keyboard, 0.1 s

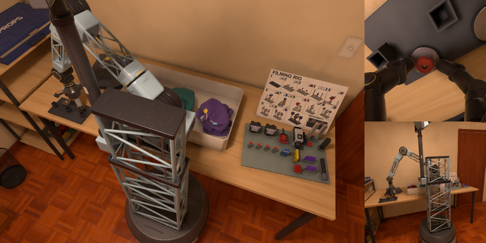R -651 1134 1006, 0 100 0, -52 0 85, 34, tips 0 -30 176, 30 125 157, 0 27 178, -30 125 157. Base. Camera 1181, 0 79 61, 100 0 0

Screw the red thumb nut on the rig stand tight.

> x5 thumb 0 4 -1 middle 0 -3 0
